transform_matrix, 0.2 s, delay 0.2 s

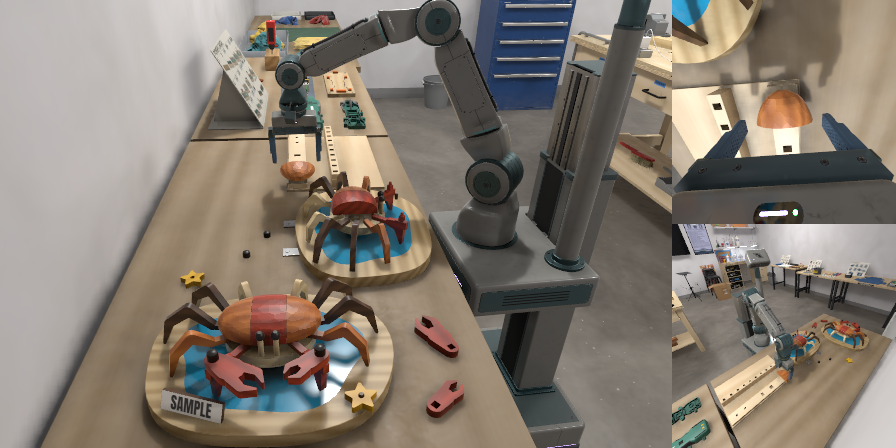R 527 -186 81, -3 -6 -100, 100 -6 -2, 104. Base. Camera 594 1050 593, -12 -86 -50, -99 14 0
matrix: 0.055 0.998 -0.027 0.527 0.997 -0.057 -0.061 -0.186 -0.062 -0.023 -0.998 0.081; gripper: 0.104
base: 0.000 0.000 0.000

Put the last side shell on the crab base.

matrix: 0.056 0.998 -0.021 0.527 0.996 -0.057 -0.062 -0.187 -0.063 -0.018 -0.998 0.071
